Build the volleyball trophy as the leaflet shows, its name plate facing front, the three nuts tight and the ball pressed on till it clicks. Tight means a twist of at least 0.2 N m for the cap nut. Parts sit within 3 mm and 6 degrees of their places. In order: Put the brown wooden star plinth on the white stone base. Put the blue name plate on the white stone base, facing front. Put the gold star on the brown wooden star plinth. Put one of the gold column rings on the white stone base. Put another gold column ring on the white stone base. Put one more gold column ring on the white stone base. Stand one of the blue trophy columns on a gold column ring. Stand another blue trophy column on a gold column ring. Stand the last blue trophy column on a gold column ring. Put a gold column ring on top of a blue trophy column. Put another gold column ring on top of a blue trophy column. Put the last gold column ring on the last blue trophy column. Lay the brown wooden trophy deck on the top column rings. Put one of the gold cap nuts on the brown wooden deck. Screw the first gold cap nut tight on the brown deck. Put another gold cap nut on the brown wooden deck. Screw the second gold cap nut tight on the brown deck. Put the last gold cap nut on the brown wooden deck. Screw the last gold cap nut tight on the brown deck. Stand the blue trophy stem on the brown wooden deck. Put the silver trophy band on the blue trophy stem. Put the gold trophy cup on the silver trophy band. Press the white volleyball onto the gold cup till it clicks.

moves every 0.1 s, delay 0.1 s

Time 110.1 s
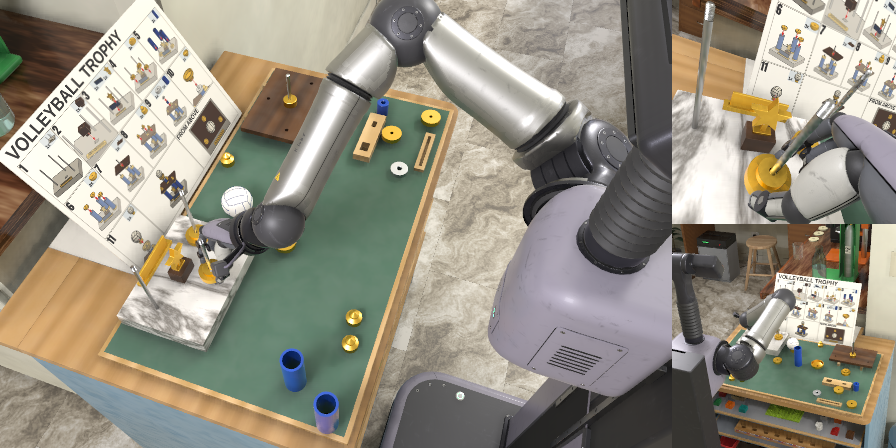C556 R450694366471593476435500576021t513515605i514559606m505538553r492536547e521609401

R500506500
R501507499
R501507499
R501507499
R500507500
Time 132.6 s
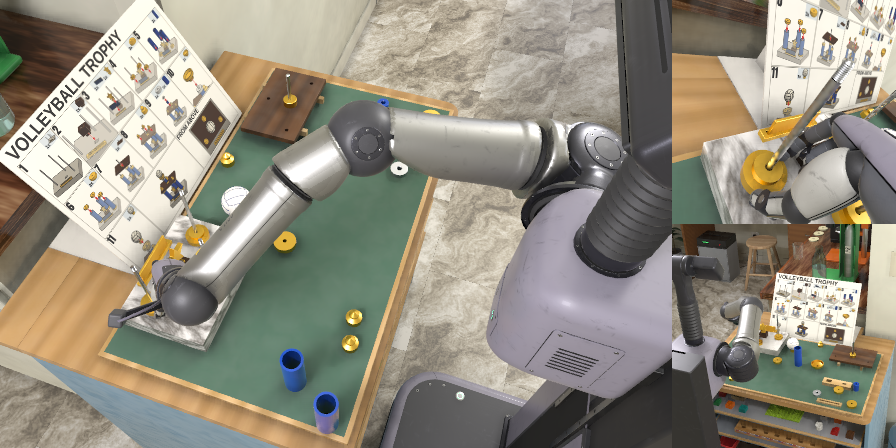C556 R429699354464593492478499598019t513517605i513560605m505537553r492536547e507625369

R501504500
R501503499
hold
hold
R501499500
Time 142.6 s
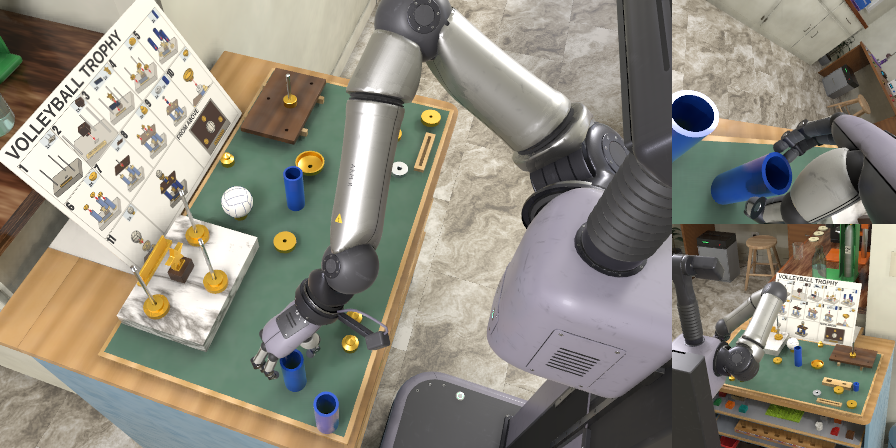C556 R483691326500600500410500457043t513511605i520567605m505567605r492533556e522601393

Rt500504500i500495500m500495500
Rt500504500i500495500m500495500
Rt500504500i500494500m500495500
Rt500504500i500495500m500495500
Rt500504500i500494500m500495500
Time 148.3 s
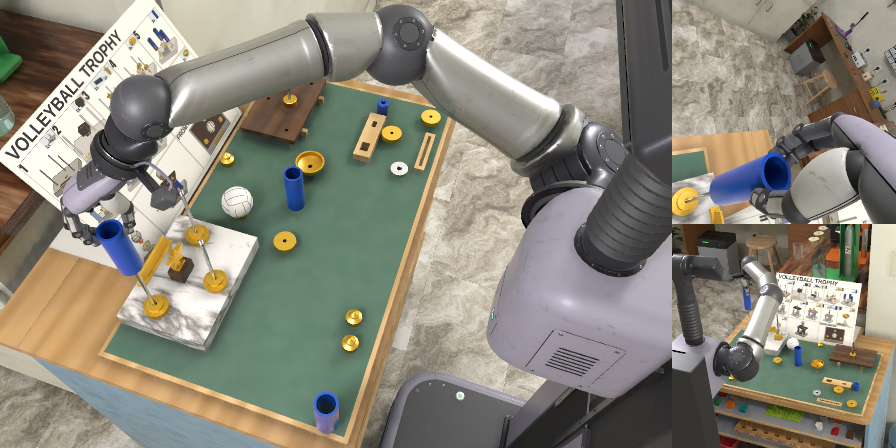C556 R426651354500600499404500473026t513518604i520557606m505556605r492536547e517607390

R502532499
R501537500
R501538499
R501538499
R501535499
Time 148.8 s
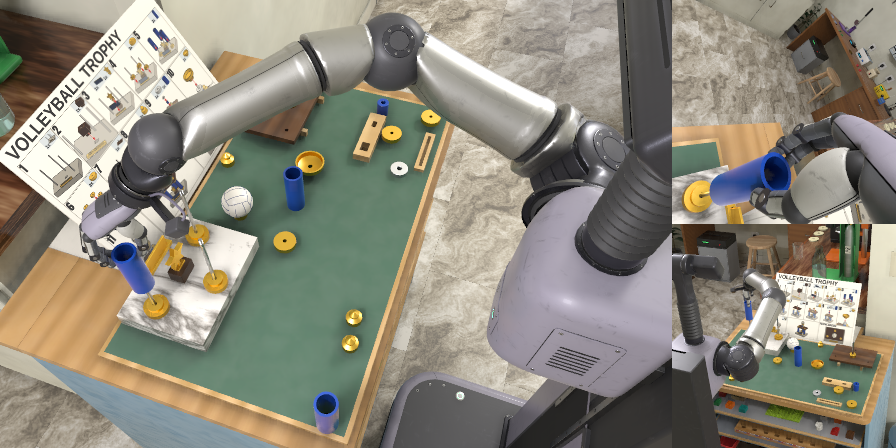C556 R427666354500600499404500473026t513518604i520557606m505556605r492536547e516611392

R500531499e496514501
R500525499
R500518499
R501511499
R501505499t502515497i498491497m500493497r500501500
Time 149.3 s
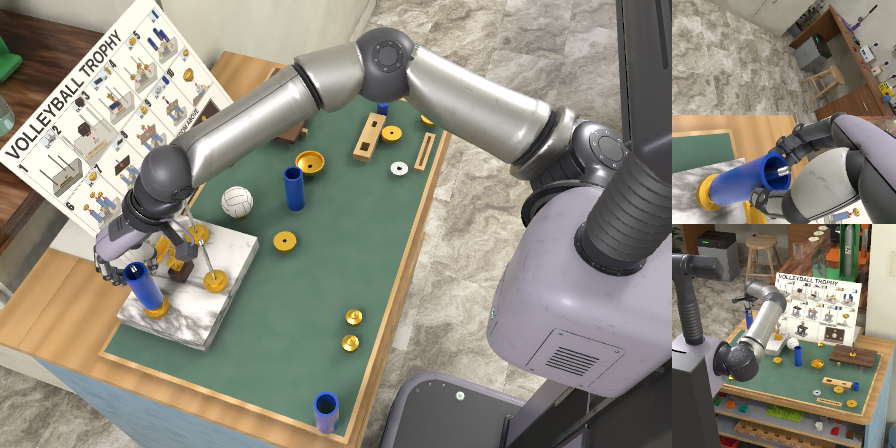C556 R426677354500600499404500473026t513518604i520557606m505556605r492536547e514616392

hold
hold
hold
hold
R501500499
R502501499
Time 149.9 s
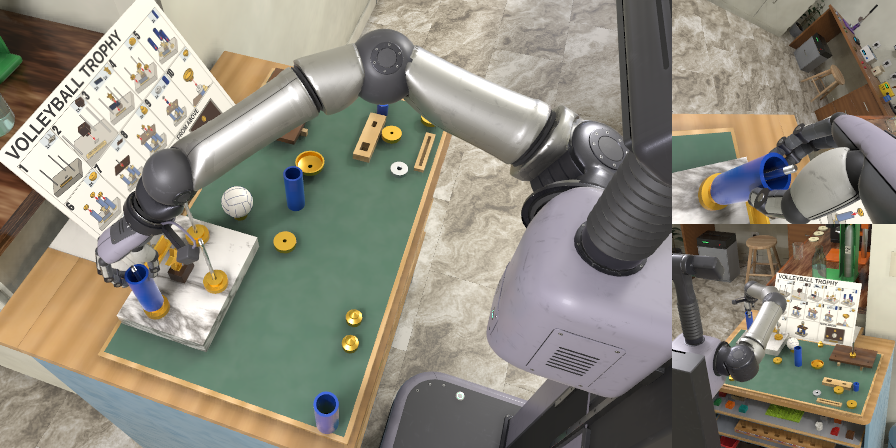C556 R426678354500600499404500473026t514517605i520557605m505556605r492537547e514616392

R502502499
R501503499t500516496m500495498
hold
R501503499
R501502499
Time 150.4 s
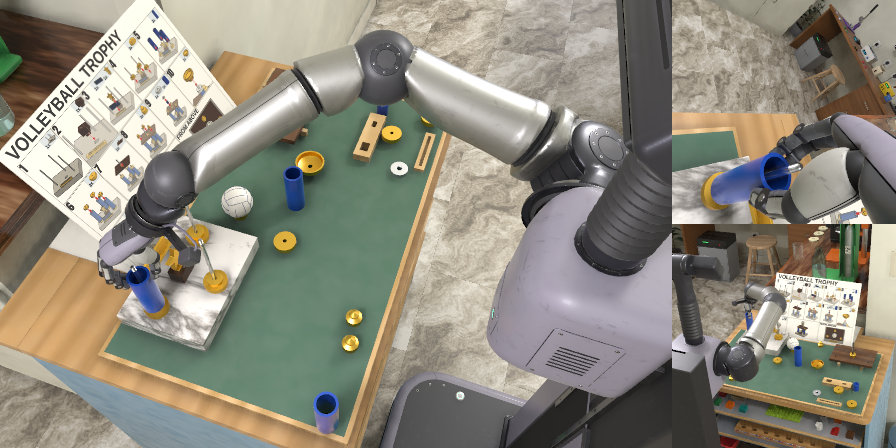C556 R427679354500600499404500473026t514517604i520557605m505556605r492537547e514617392

R501503499
R501503499
R501503500
R501502500
R501501500
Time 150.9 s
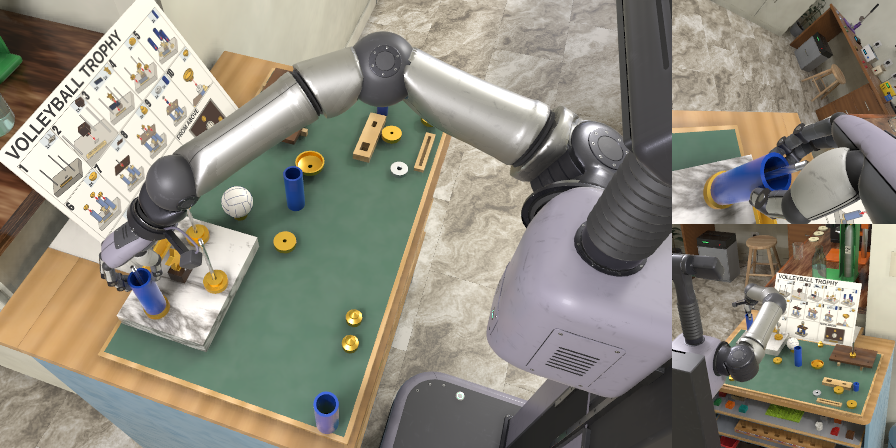C556 R427681354500600499404500473026t513518604i520557605m505556605r492537547e514617392

R501501499
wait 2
Rt500508499i500495499m500497499
Rt501500500i500499500m500499500
Rt500498500i500501500m500501500
Rt500498500i500503500m500503500
Rt500497500i500504500m500504500
Rt500493500i500509500m500510500r500499502
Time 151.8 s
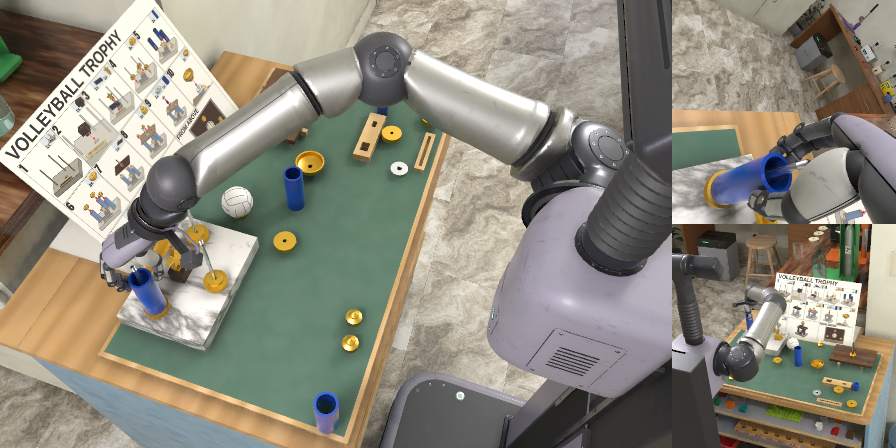C556 R427681354500600499404500473031t513515605i520560605m505558605r492537547e514617392

Rt499491500i500511500m500512500r500499504
Rt499494500m500510500r500499504
Rr500499505
Rr500499504
Rr500499504
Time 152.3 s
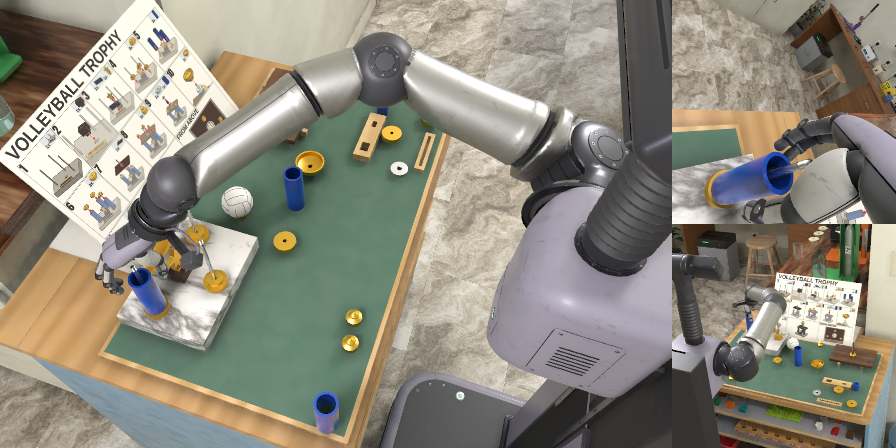C556 R427681354500600499404500473051t513507605i520571605m505571605r492535552e514617392

hold
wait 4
R501496499
R501492499
R501485499
R501480499
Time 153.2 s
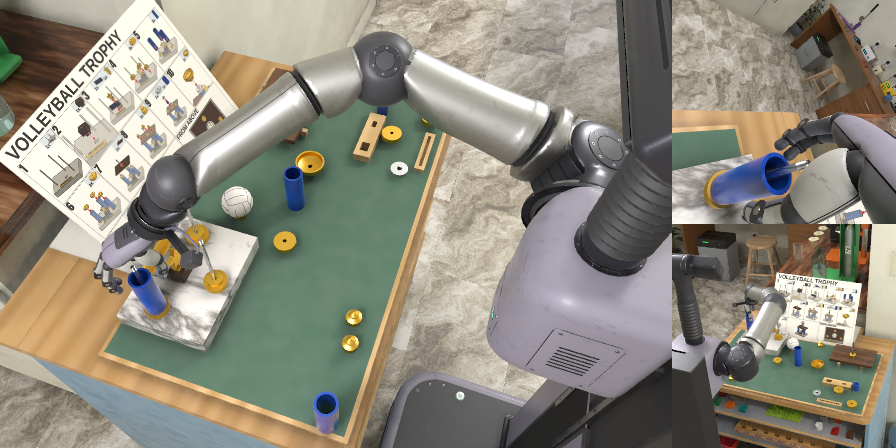C556 R427680354500600499404500473052t512507605i520571605m505571605r492534555e514616392

R500472500
R502466502e506489503
R509463509
R518465517
R529475528
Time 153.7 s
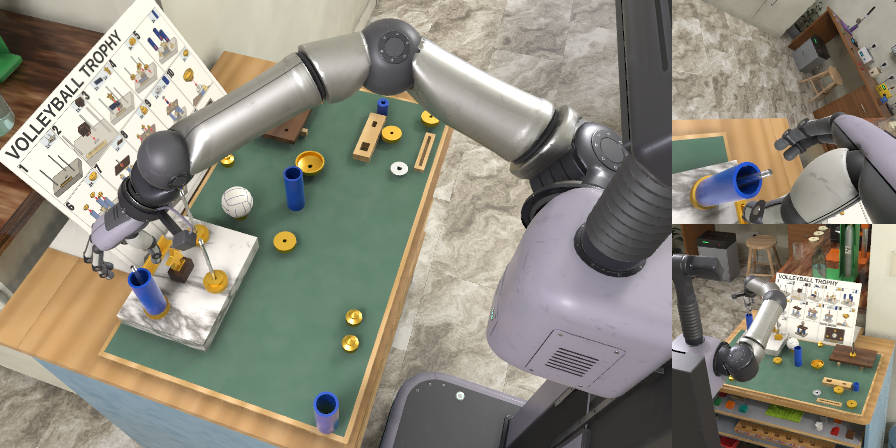C556 R427669355500600499404500473052t512507605i520571605m505571605r492534555e516612393

R537487534e532482539
R540496538
R540498540
R539499541
R538500541e540501536
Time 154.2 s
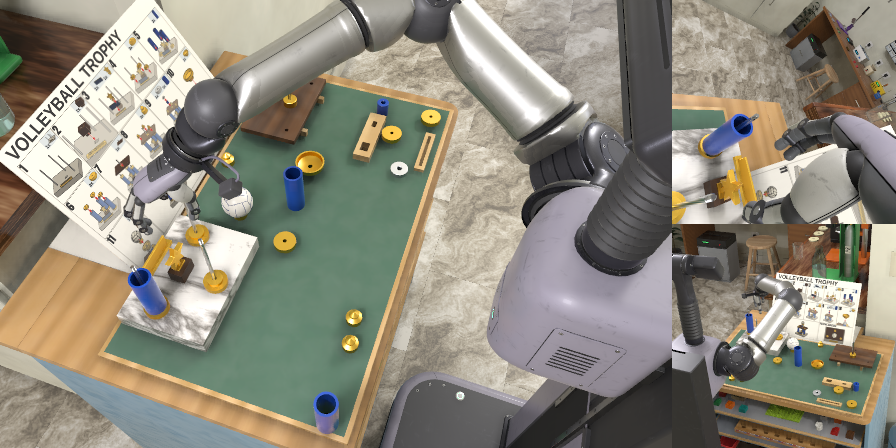C556 R442663369499600499404499473052t512507605i520571605m505571605r492534555e530604409

R538500540
R538501540
R539503540
R539507540e544515528
R538512540
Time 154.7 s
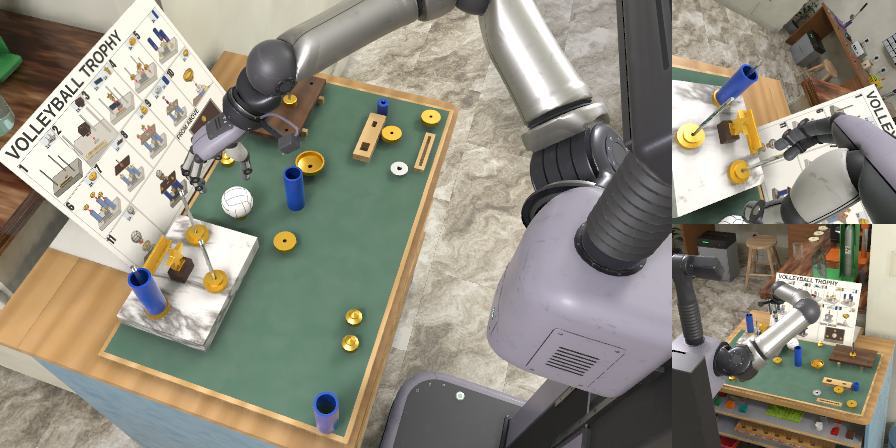C556 R460663389499600499404499473052t512507605i520571605m505571605r492534555e553607426

R537516540
R535518539
R534520537
R528528530
R521536521
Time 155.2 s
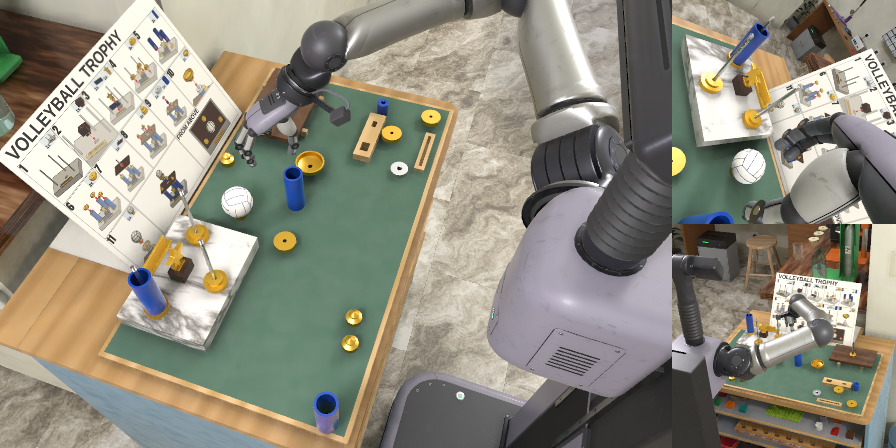C556 R476671407499600499404499473052t512507605i520571605m505571605r492534555e571617434

R511540511
R504539504e499513503
R501533501
R500527500
R500518499
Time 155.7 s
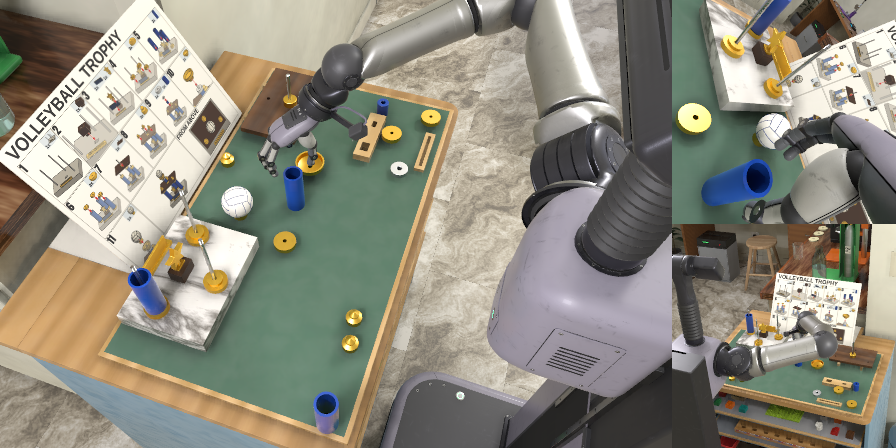C556 R480687411500600499404500473052t512507605i520571605m505571605r492534555e571623435

R500512499
R500506499
hold
R499500499
hold
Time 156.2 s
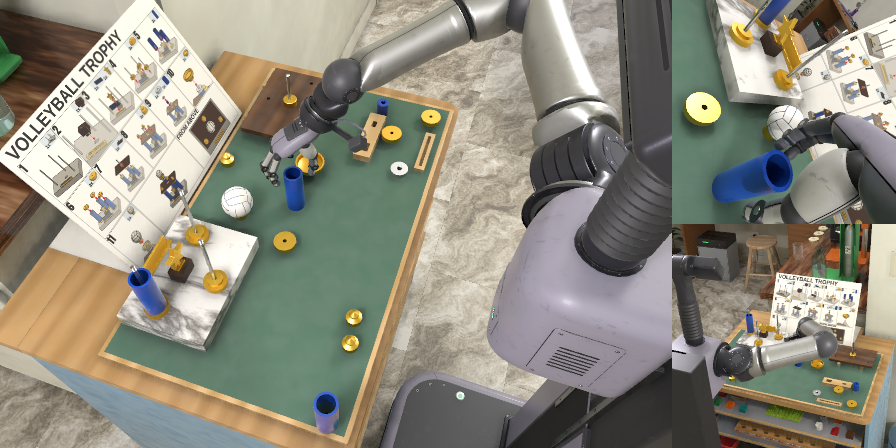C556 R480692412500600499404500473052t512507605i520571605m505571605r492534555e570623435

hold
hold
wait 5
R500499498t500505500i500495500m500495500
R499499497
Rt500505500i500495500m500495500
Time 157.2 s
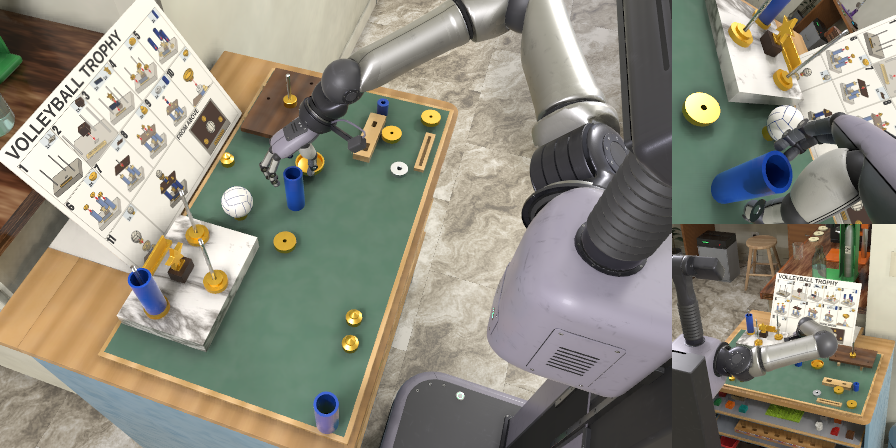C556 R480692411500600499404500473045t513510605i520568605m505568605r492534555e570623435

R500500497t500504500i500495500m500495500
Rt500504500i500495500m500495500
Rt500504500i500495500m500495500
R500499499t500504500i500495500m500495500
Rt500504500i500495500m500495500
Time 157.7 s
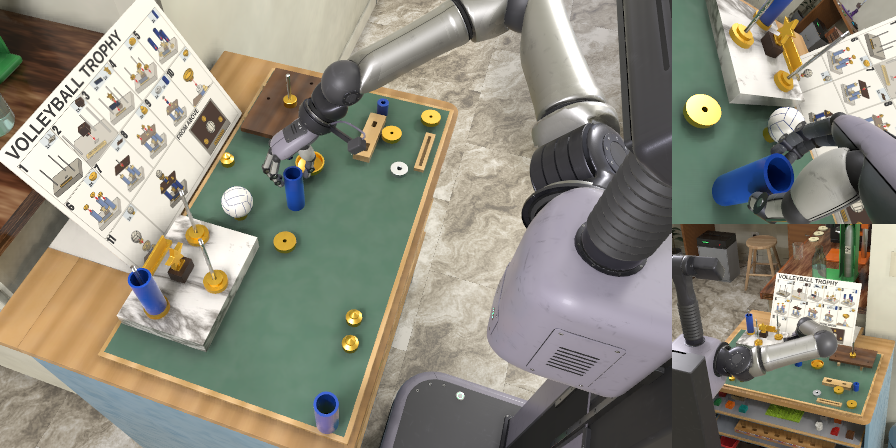C556 R480692411500600499404500473034t513515605i520561605m505562605r492534555e570623435

Rt500504500i500495500m500495500
Rt500500499m500495500
Rt500504499i500498499m500499499
Rt501511498i499496499m500498499r500500498
Rt501517497i499495499m500496498
Ri499494499m500494498r500500497
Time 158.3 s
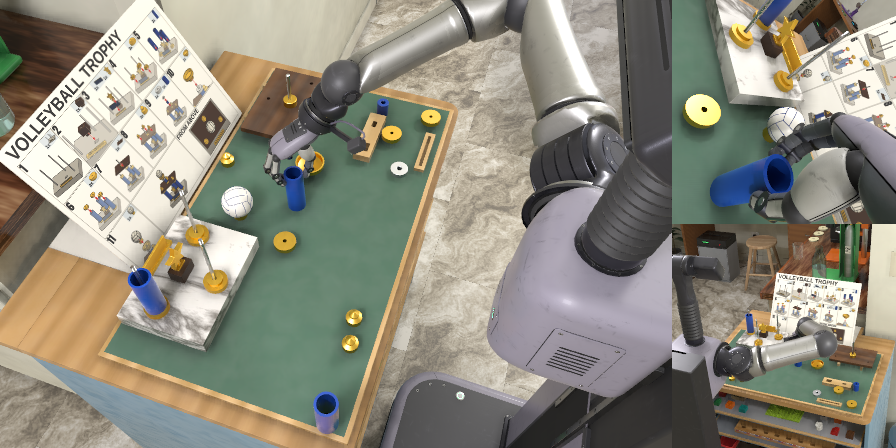C556 R480692411500600499404500473028t513517604i520558605m505558605r492534554e570623435

Ri499491498m500493498
R500499499r500500498
R500495499r500500498
R500490499r500500498
R500483499
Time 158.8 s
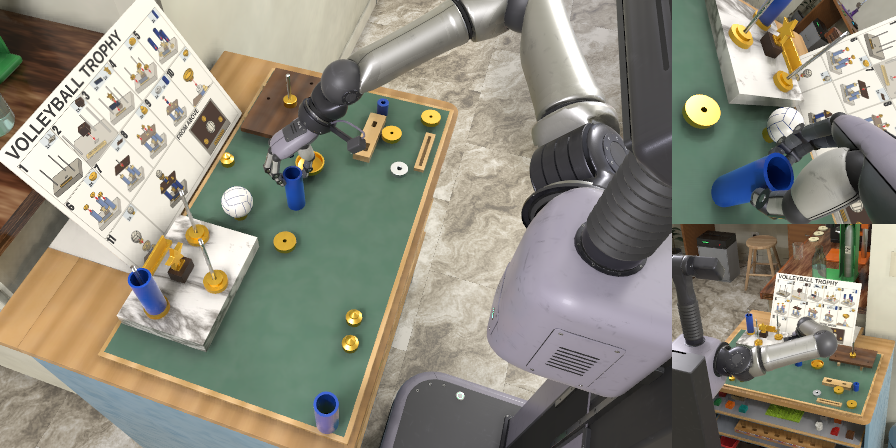C556 R480690411500600499404500473027t513518604i520558606m505558605r492534551e570622435

R500476499t501515497r500500498
R500468498
R498460496
R491455492r500501498e497488497
R483452488
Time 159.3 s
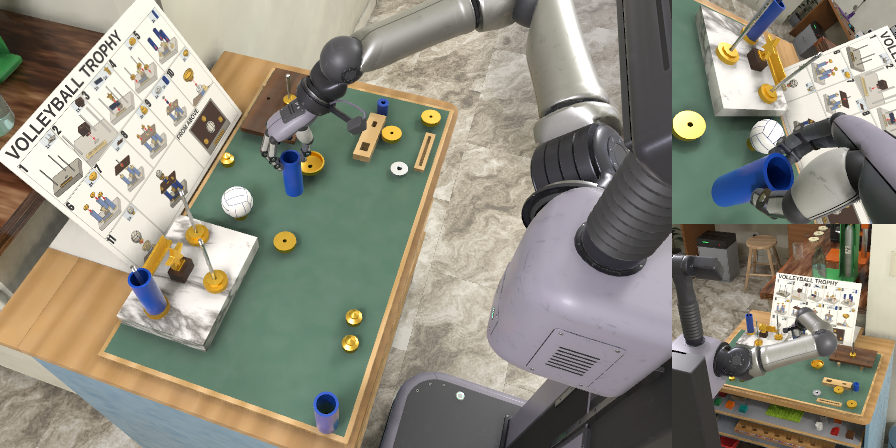C556 R479679410500600499404500473027t513518604i520558606m505558605r492534549e572620435

R475454484
R470457482
R468459481r499501500
R468460481
R468460481
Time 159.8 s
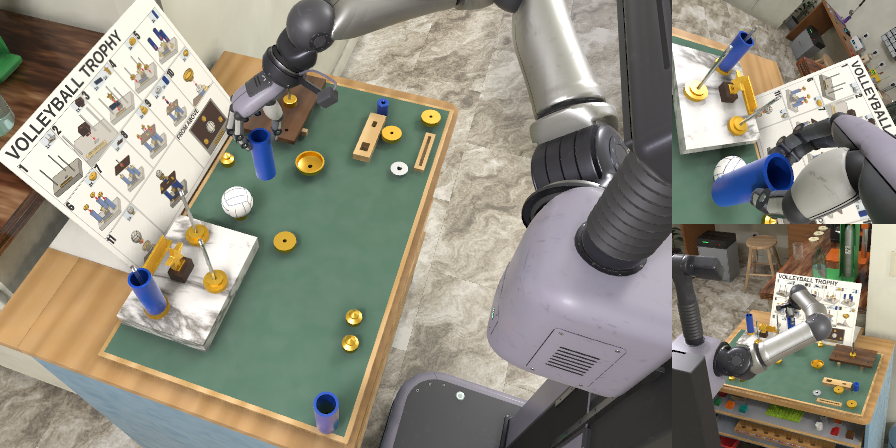C556 R467658403500600499404500473027t513518604i520558606m505558605r491536547e560609429

R467461480
R463468478e464487478
R460476475
R460489475
R463497476
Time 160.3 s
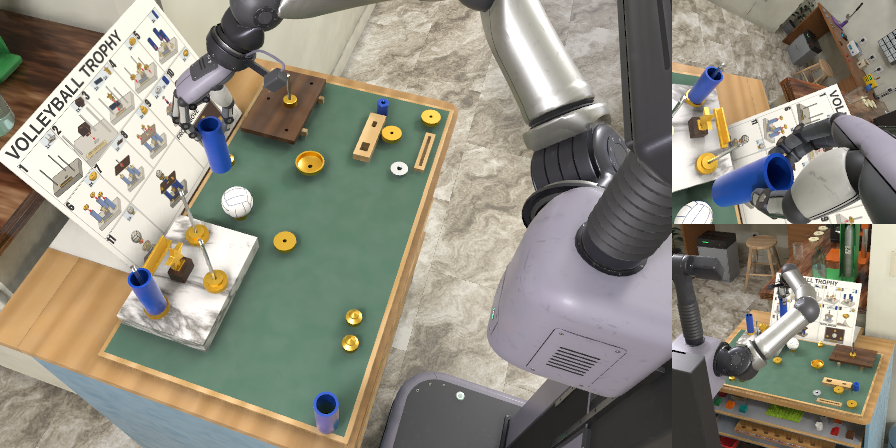C556 R452645395500600499404500473027t513518604i520558606m505558605r491536547e548603421

R469503480
R475504484
R482504489
R488502492
hold
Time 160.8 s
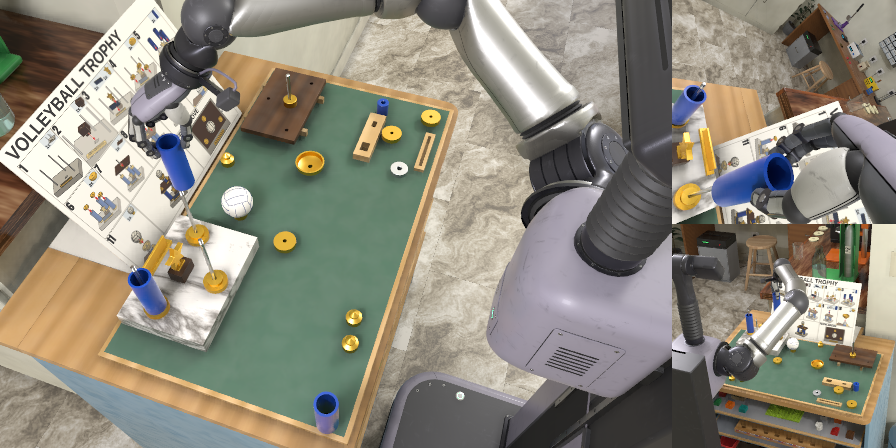C556 R439647388500600499404500473027t513518604i520558606m505558605r491536547e534604412

hold
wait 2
R500499499
R500500499
R500503499
R501507499
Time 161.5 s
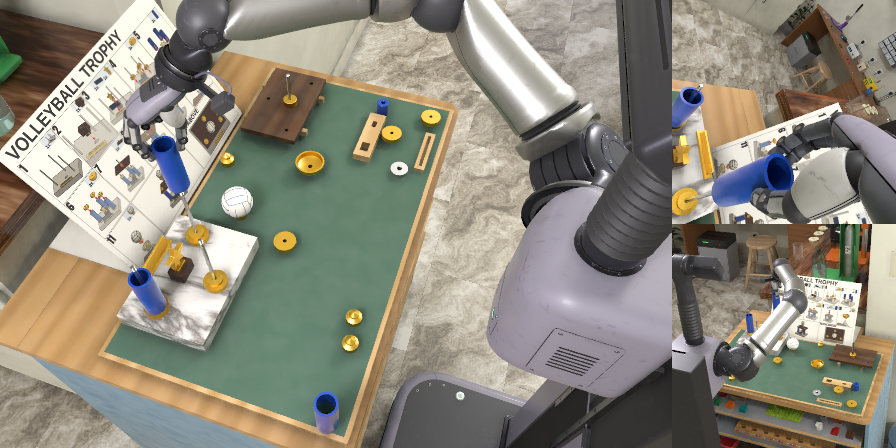C556 R439647387500600499404500473027t513518604i520558606m505558605r491536547e533604411

R501513499t502515497
R500519499
R500526499e498510505
R501532498
R501537499
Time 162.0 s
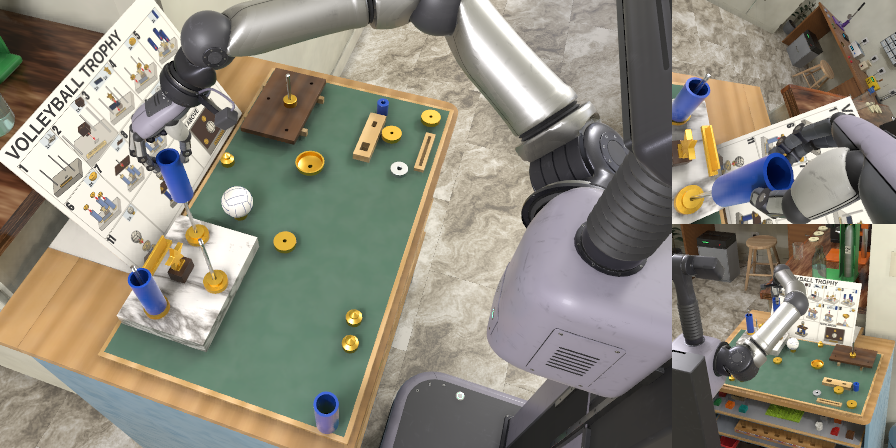C556 R439655388500600499404500473027t513518605i520558606m505558605r491536547e533606412

R501539499
R500538499
R500535499
R500530498e495513502
R501525498
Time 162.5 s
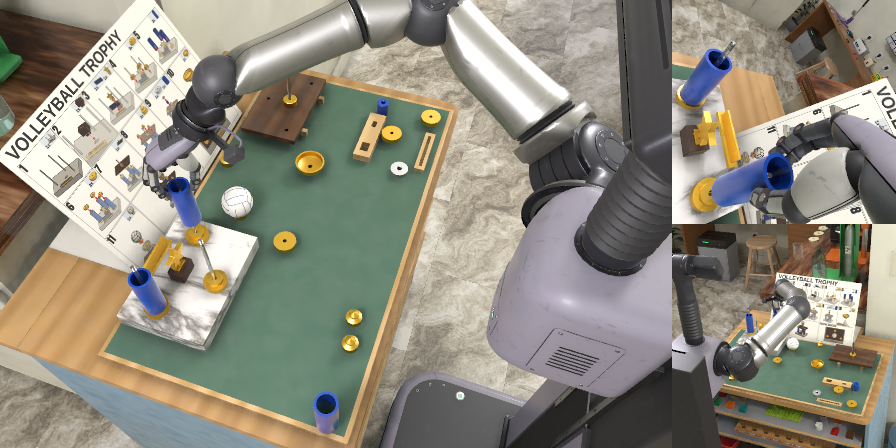C556 R438673388500600499404500473027t513518605i520558606m505558605r491536547e530612414

R501518499
R501512499
R501506499
hold
hold
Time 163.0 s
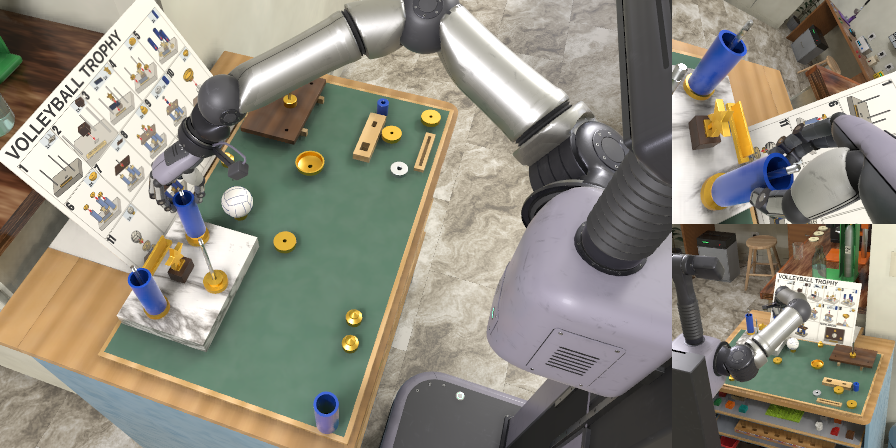C556 R439679388500600499404500473027t513518605i520558606m505558605r491536547e530615414

hold
R500499499
hold
R500500498
R500501498
R500502498
R500502498
R500502499
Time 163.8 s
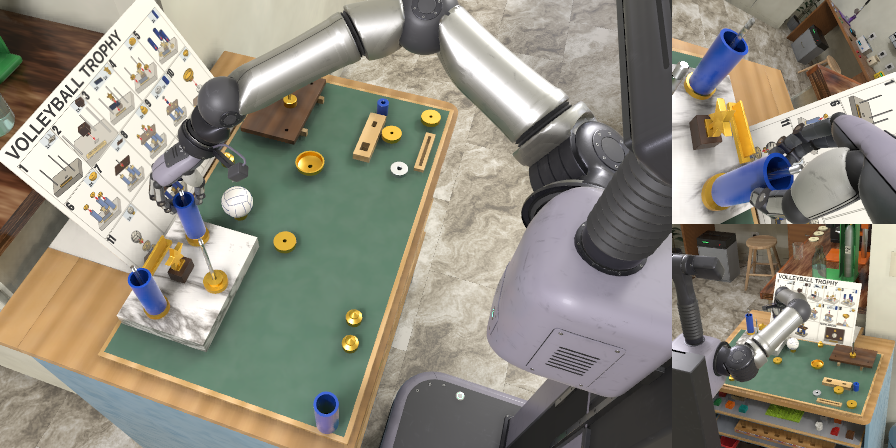C556 R438679387500600499404500473027t513518605i520558606m505558605r491536547e529615414

R500502499
R500502500
R501502499
R501502499
R501502499
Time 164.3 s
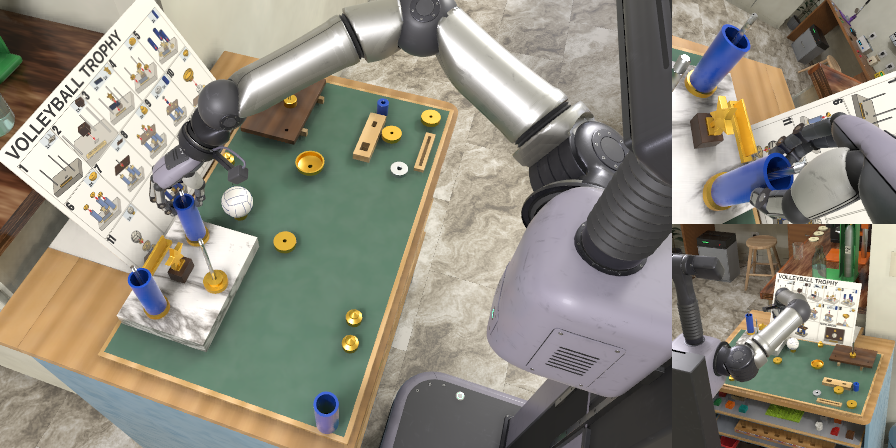C556 R438681388500600499404500473027t513518605i520558606m505558605r491536547e529616414

R501502499
R501502499
hold
hold
R500502499t501511498i499494499m500495499
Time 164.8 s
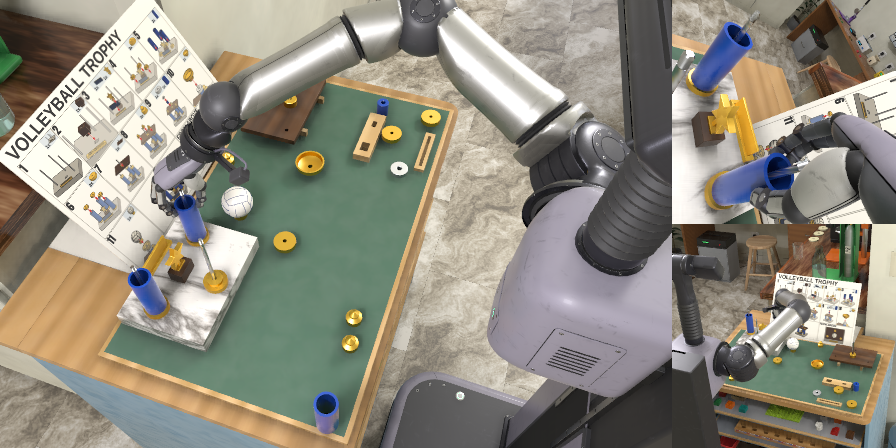C556 R438681388500600499404499473028t513517605i520558606m505558605r491536547e529616414

Rt500504500i500498500m500498500
Rt500499500i500501500m500501500
Rt500498500i500502500m500502500
Rt500497500i500504500m500504500
Rt500496500i500504500m500505500
Rt500490500i500512500m500512500r500499504
Rt500493500r501498505
Rr501498506
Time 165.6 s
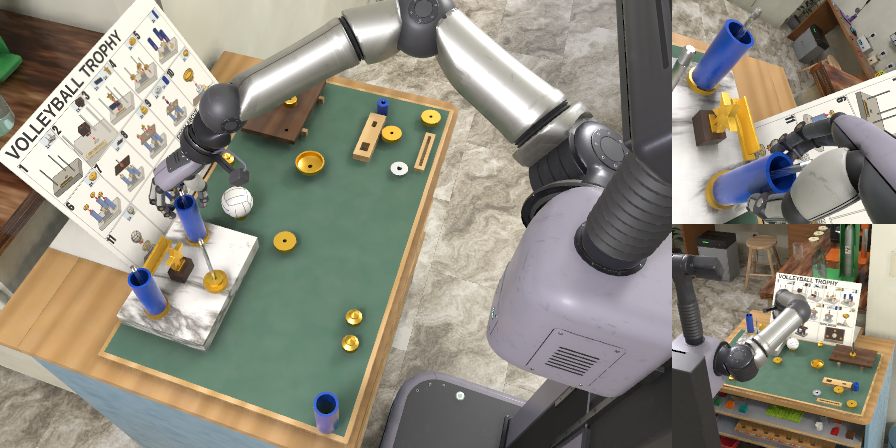C556 R438682388500600499404500473040t513512605i520564606m506564606r491536548e529616414

Rr500499504
Rr500500503
Rr500500502
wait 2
R501495499
R501491498
